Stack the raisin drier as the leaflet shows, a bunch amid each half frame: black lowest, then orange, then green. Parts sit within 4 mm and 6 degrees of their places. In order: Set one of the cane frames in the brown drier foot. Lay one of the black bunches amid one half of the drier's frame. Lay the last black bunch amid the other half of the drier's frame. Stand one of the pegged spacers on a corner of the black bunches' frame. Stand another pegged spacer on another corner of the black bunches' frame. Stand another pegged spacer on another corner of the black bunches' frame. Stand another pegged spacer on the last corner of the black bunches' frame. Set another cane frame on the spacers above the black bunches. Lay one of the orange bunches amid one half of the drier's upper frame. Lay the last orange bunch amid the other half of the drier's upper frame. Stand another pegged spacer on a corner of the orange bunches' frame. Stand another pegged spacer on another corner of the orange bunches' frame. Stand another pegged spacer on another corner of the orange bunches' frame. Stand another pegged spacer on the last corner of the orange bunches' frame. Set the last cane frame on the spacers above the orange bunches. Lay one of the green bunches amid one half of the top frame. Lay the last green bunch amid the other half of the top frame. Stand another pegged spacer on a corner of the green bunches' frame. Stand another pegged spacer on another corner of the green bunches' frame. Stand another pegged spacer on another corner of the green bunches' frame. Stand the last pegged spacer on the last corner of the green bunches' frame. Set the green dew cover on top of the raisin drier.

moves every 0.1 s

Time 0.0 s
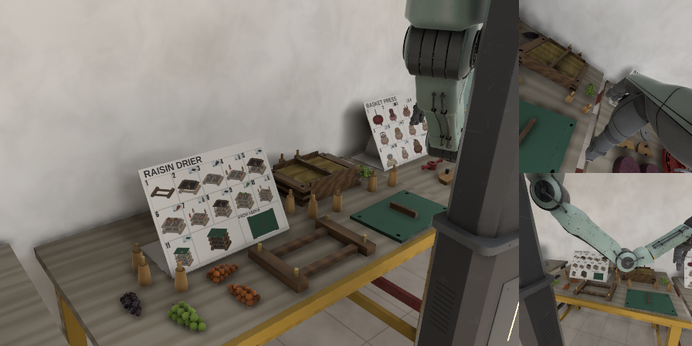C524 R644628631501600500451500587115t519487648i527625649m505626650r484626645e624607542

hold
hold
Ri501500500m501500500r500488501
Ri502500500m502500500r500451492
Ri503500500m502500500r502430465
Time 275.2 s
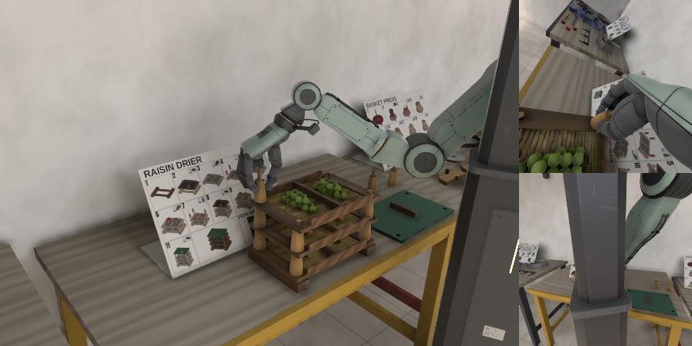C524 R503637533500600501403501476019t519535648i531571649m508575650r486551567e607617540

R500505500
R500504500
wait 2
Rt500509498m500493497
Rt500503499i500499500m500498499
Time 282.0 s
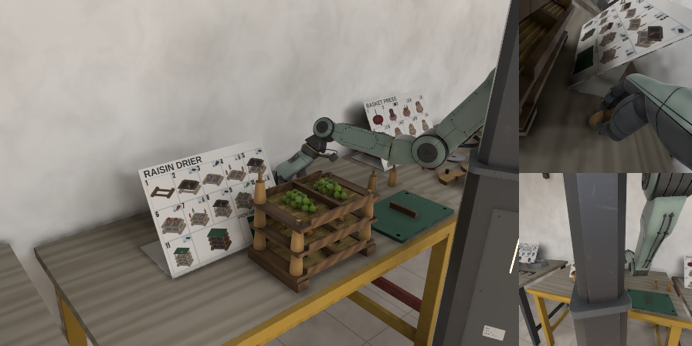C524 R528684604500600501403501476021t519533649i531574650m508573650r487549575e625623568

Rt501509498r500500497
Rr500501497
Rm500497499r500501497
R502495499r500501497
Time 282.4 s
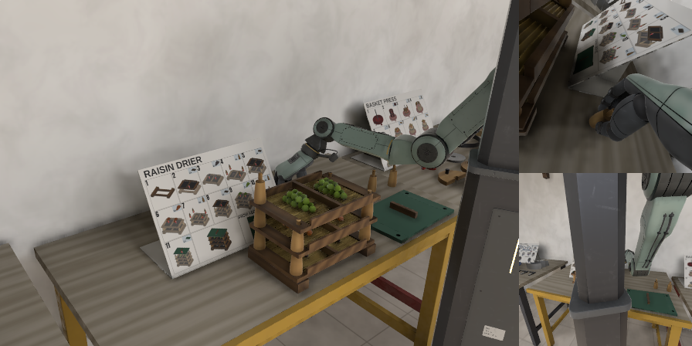C524 R528684604500600501403501476020t519534649i531574650m508573649r486549571e625623568

R504486498
R514484494r500501498
R529488487
R538493481t501511497i499494498m500496499r500501498
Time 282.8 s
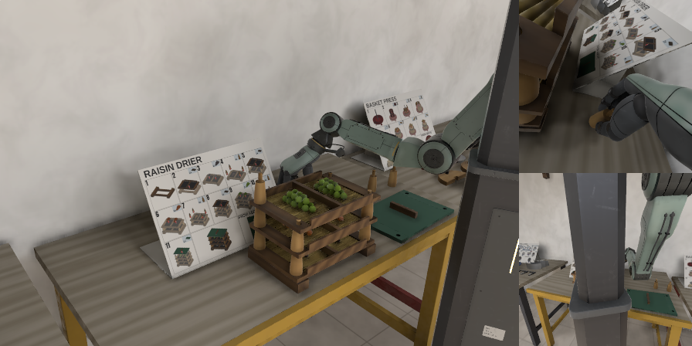C524 R535679601500600501403500476020t519534649i531574650m508573649r486551569e631627564

R539496481t501512497i499493498r500501499
R531498484t501513497
R519499490m500495498
R509500495
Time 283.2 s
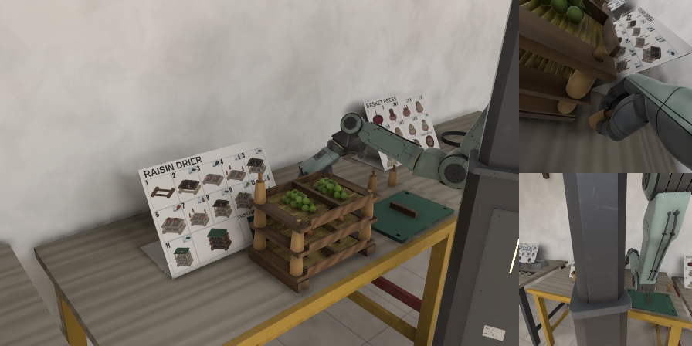C524 R548677595500600502403500476020t519534648i531574650m508573650r486551568e642634556

R503500498t501510497m500496498
Rt501508499i499494499m500497499
Rt501508498
hold
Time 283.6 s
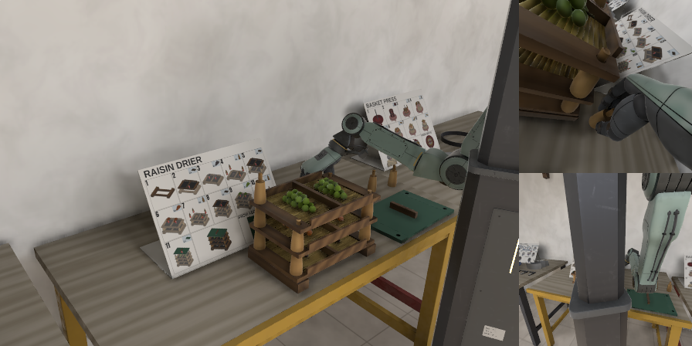C524 R549677594500600501403501476020t519534649i531574650m508573650r486551568e643634556

hold
hold
R500497500e500497500
R500491500e500491500
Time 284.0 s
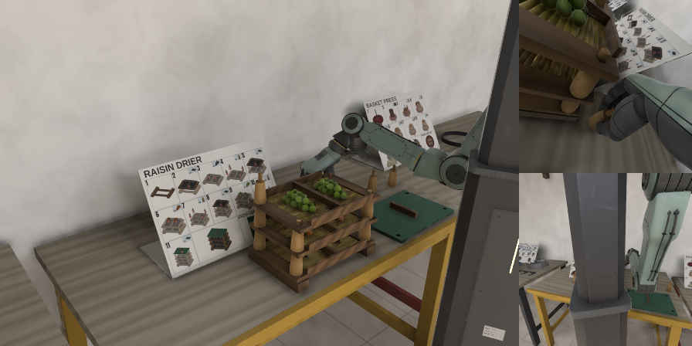C524 R549677594500600501403501476020t519534648i531574650m508573650r486551568e643633556

R500484500e500484500
R500479500e500480500
R500475500e499479501
R500474500e499479501
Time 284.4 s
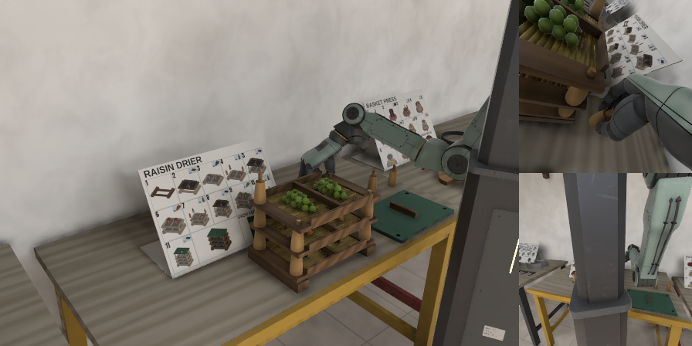C524 R549668594500600501403501476020t519534648i531574650m508573650r486551568e643625556

R500477500e500479500
R500480500e500479500
R500480500e500479500
R500479500e500479500
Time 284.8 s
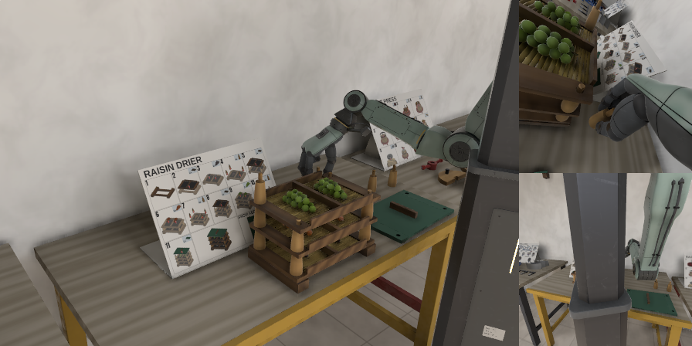C524 R549658594500600501403501476020t519534648i531574650m508573650r486551568e643616556

R500479500e500479500
R500479500e500479500
R500479500e500479500
R500479500e500479500
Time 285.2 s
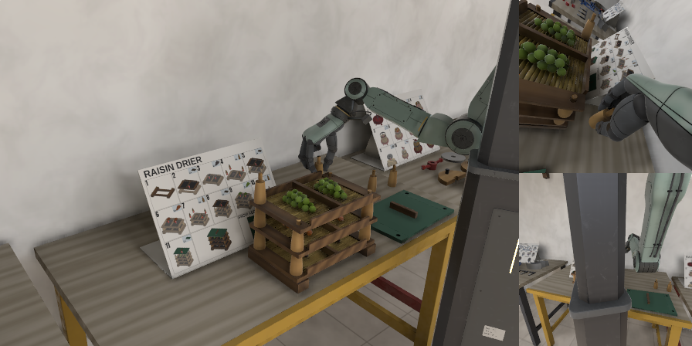C524 R549648594500600501403501476020t519534648i531574650m508573650r486551568e643607556

R500479500e500479500
R500479500e500479500
R500480500e500479500
R500484500e501480500
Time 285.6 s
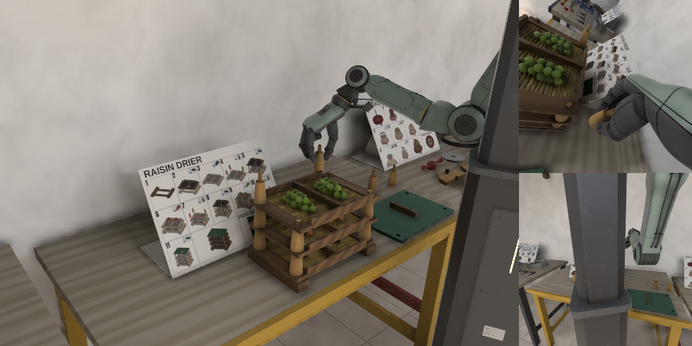C524 R549639594500600501403501476020t519534648i531574650m508573650r486551568e643597556

R500490500e501484499
hold
hold
hold
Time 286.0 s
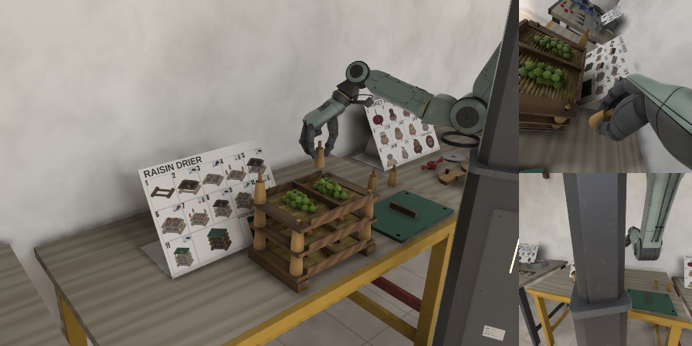C524 R549637594500600501403501476020t519534648i531574650m508573650r486551568e643593556

hold
hold
R500490494500499500500
R498481486500498500500
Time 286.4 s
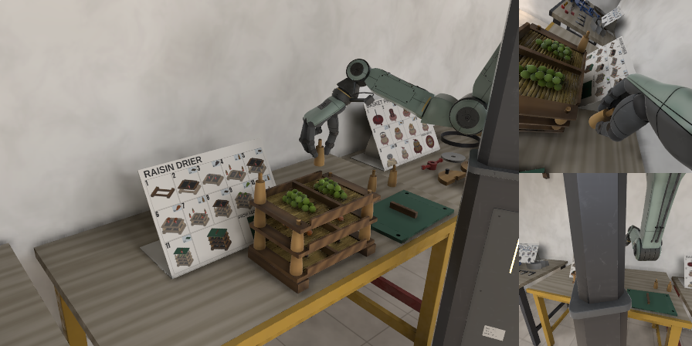C524 R549634592500600501403501475020t519534648i531574650m508573650r486551568e643594556

R494480472500495500500
R490484458500493500500t502510498i499493498
R488488450500492500500t502509498i499494498
R487491449499492500500t502510498i499493498
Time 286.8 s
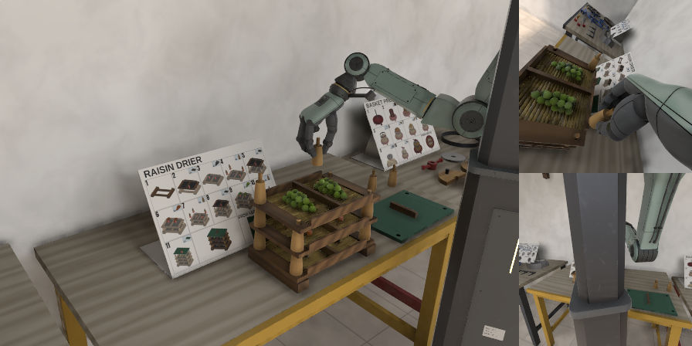C524 R544628574500600502406501465020t519534648i531574650m508573650r486551568e642594551

R486494449499491500500t502511497i498493497m500496498
R487496448499491500500t502513497i498492497
R487496448499491500500
R488496448499491500500m500496499
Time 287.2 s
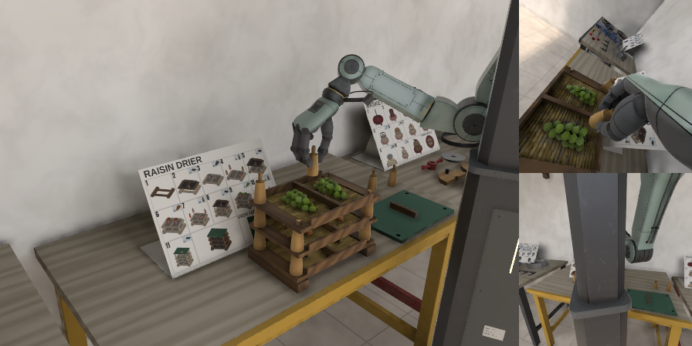C524 R538626551500600501412501452020t519534648i531574650m508573649r486551568e639594546

R487496449500492500500
R487497449499492501500
R487497449499491501500
R488498449499491500500
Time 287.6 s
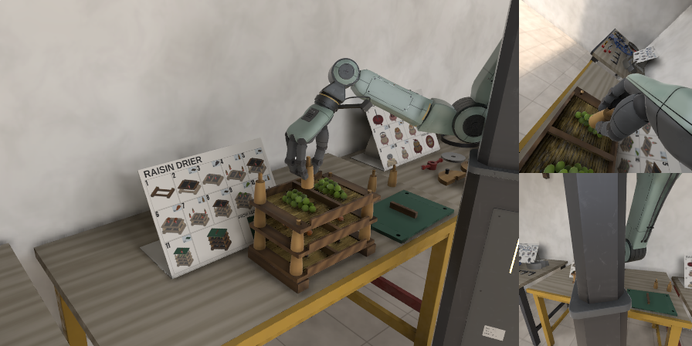C524 R533625529500600502419501441020t519534648i531574650m508573650r486551568e635593540

R488499449499492500500
R489502451499492501500
R491508458499493501500
R492512467499494500500
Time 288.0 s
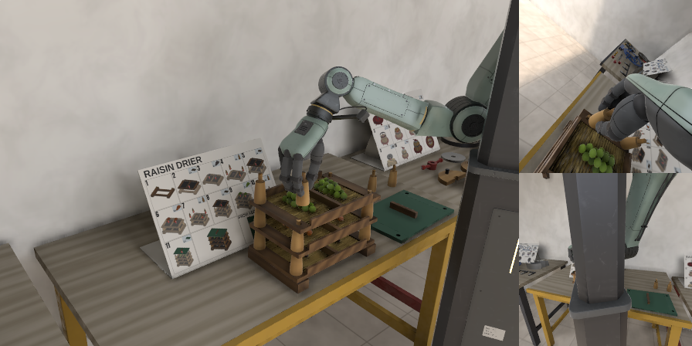C524 R528627509500600501426501432020t519534648i531574650m508573650r486551568e629591535

R495515480499496500500
R497515491
R499512497
R500507500500500501500
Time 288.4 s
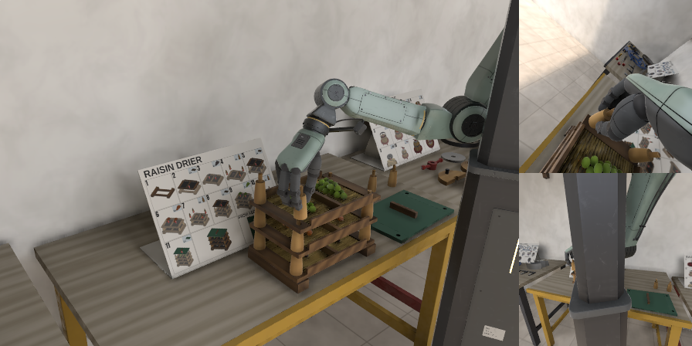C524 R527632505500600501428501431020t519534648i531574650m508573650r486551568e628590533

Rt502508498i499494498m500497499
hold
R500500500
R500500500t501509498m500498499
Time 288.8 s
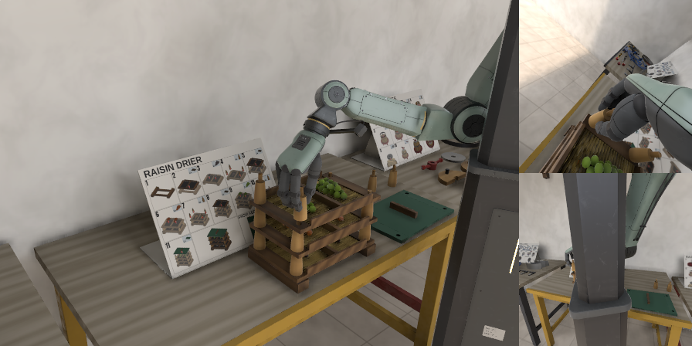C524 R527633505500600501428500431020t520534648i531574650m508573650r486551568e628591533

R500500500
R499501501
R497503502
R497504502
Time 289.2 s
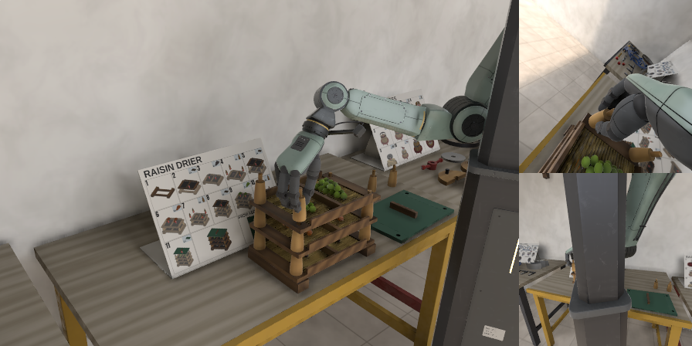C524 R526634505500600501428500431020t519534648i531574650m508573650r486551568e628590533

R499504501
R500505500
R500506499
R500505499
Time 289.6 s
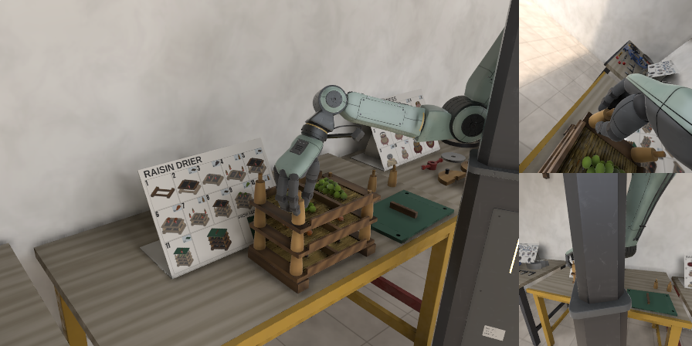C524 R526636505500600501428500431020t519534648i531574650m508573650r486551568e628590533

R500505500
R500505500
R500504500
hold
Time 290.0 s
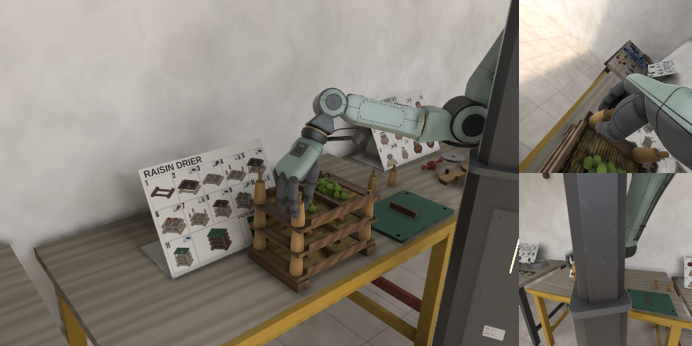C524 R526638505499600501428500431020t519534648i531574650m508573649r486551568e628590533

Rt501511497m500497499
Rt501512497i499493498m500496499
hold
Rt500505499i500497499m500498499
R500501500t500499500i499500500m500501500
Ri500501500
Rt500499500i500501500m500501500
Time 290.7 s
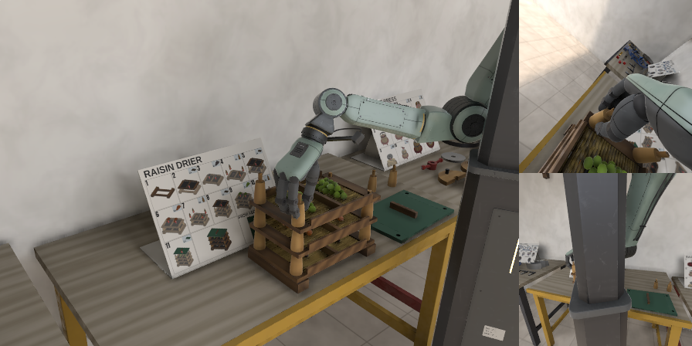C524 R526638505499600501428500431023t519532648i531575650m508574650r486551568e628591533

Ri500501500m500501500
Rt500498500i500502500m500503500
Rt500495500i500507500m500507500r500499502
R500499500t500493500i500509500m500510500r500498506
R500492500t500496500r500499506
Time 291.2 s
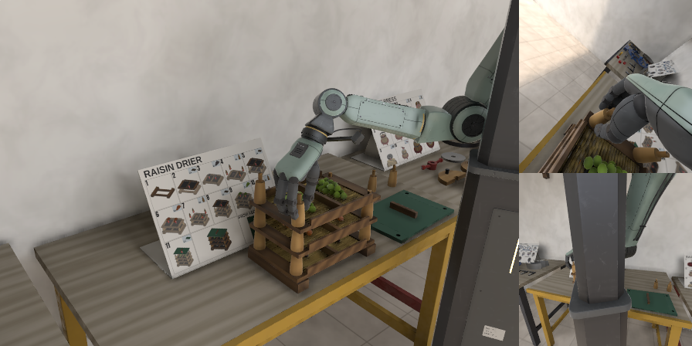C524 R526638505500600501428500431035t519527648i531582650m508581650r487550570e628591533

R500482500t500499500r500499507
R502469503t500502500r500499506
R505457508500502500500r500499505
R510456517500504500500
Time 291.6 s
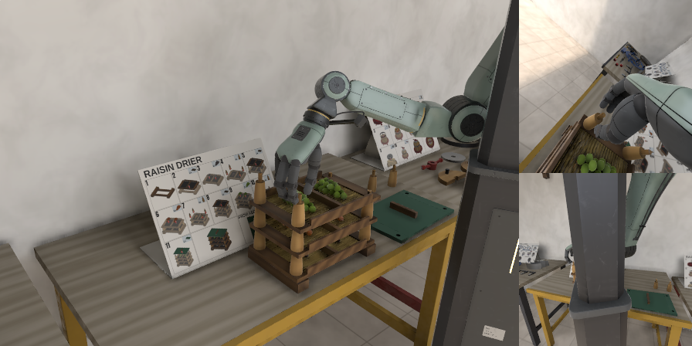C524 R527625507499600501427500432038t519527648i531585650m508585650r487549578e627590534

R516462528500506500500
R521476538500508499500
R524491544500509499500
R526503546500509499500
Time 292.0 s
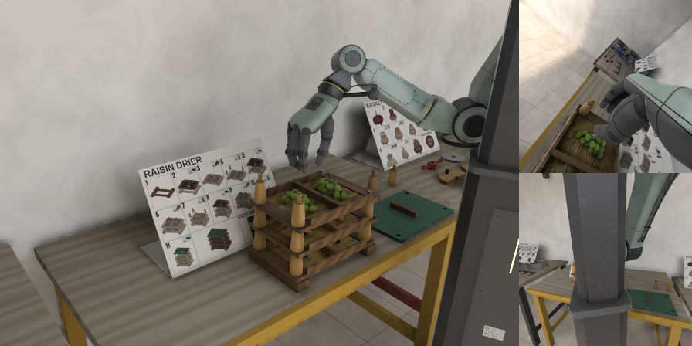C524 R535614522498600501420499440038t519528648i531585650m508585650r487549579e634593538

R527511546501509499500
R526515545501509499500
R525517545500510499500
R525518545500510499500
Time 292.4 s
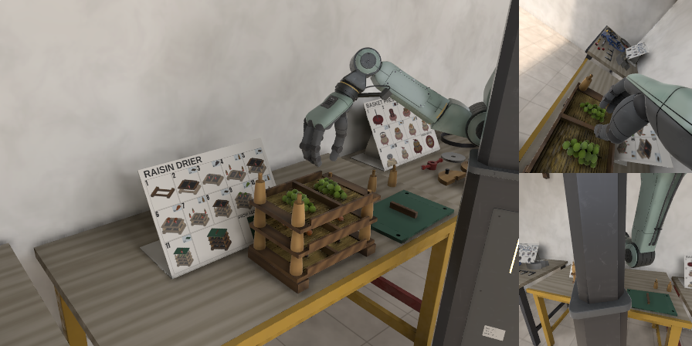C524 R546619541499600500412499452038t519528648i531585650m508585650r487549579e646597541

R525518544501509499500
R524519544501509499500
R524520544501509499500
R525520544501510499500
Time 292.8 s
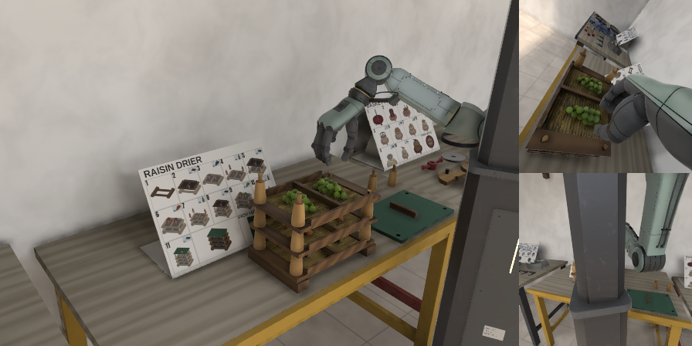C524 R557627560500600500406500465038t519528648i531585650m508585650r487549579e656598542

R526519545501510500500
R527519544501509500500
R526520544501509499500
R526519544501509499500
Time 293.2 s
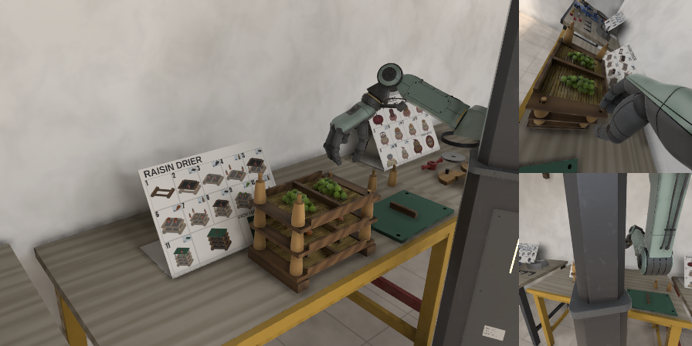C524 R568636579499600500402500478038t519528648i531585650m508585650r487549579e662599541

R526517544501509499500
R525517544501510499500
R525517545501510499500
R525517546501509500500
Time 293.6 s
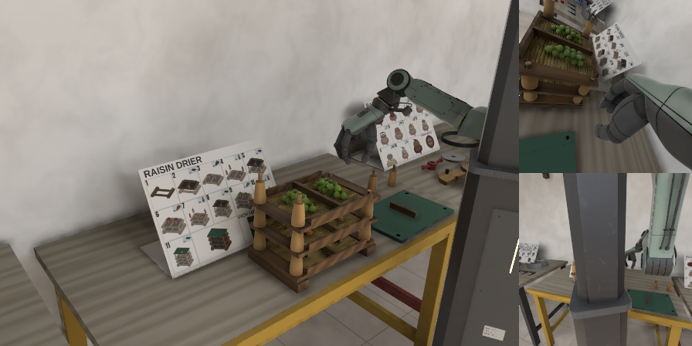C524 R580643598500600500400500492038t519528648i531585650m508585650r487549579e663599543

R524517546501509500500
R524517545501510499500
R525518544501510499500
R525518544501509499500
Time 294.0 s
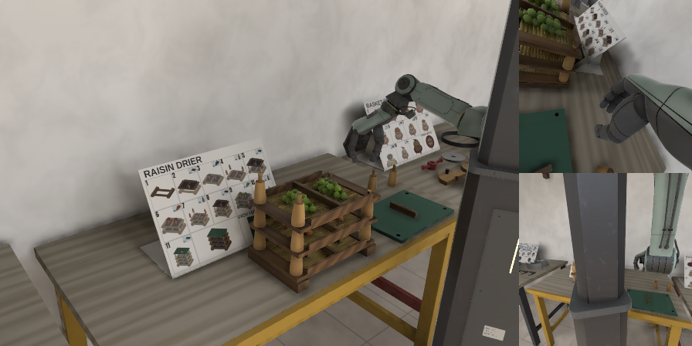C524 R590651618500600500400500507038t519528648i531585650m508585650r487549579e663598548

R525519544501509499500
R525520544501509499500
R525521543501509500500
R522520538501509500500
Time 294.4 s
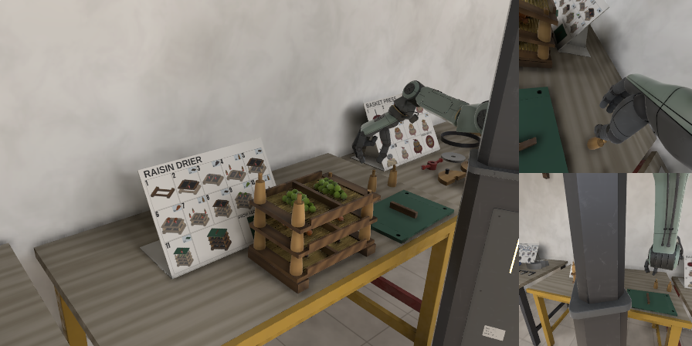C524 R601659637500600500402500520038t519528648i531585650m508585650r487549579e662597558

R519520533501508499500
R513518522501505499500
R506514510
R501509502
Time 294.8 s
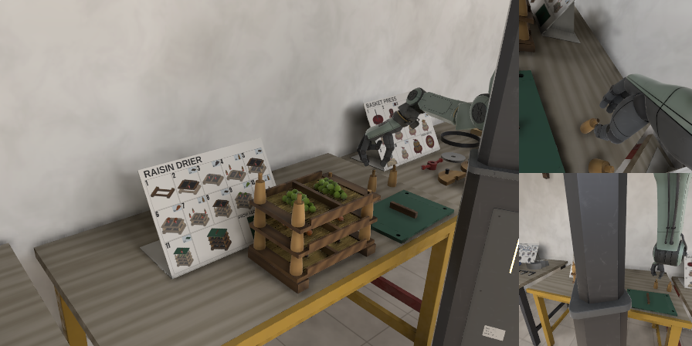C524 R607667647500600500404500527038t519528648i531585650m508585650r487549579e661595565

hold
hold
hold
R500510500501500500500
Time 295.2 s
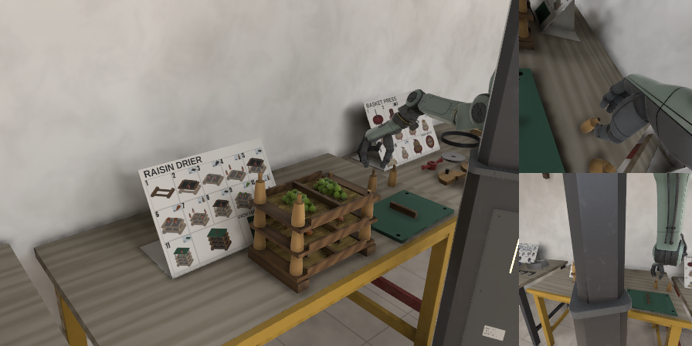C524 R607668647501600500404500527038t519528648i531585650m508585650r487549579e661595565

R500521500
R500526499
R500526499
R501522500
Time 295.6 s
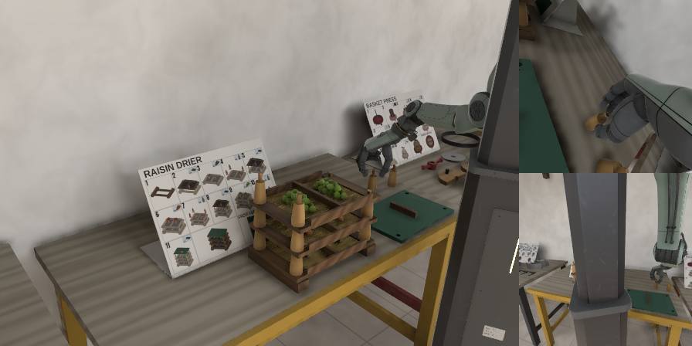C524 R607678646501600501404500527038t519528648i531585650m508585650r487549579e661594567

R501516500
R500510500
R500505500
hold
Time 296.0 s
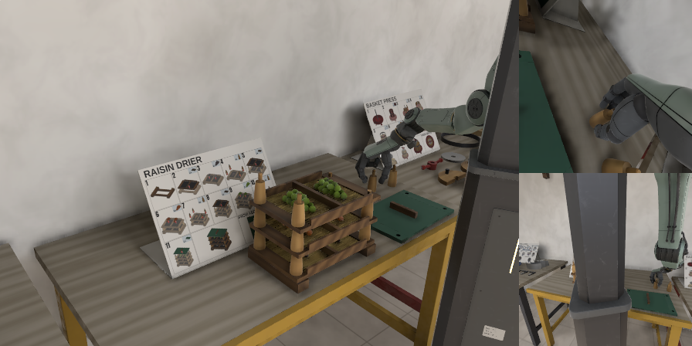C524 R607684646501600501404500527038t519528648i531585650m508585650r487549579e660593569

R500500500
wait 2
R500500500t500503500i500496500m500497500
Rt500504500i500495500m500495500
Rt500504500i500495500
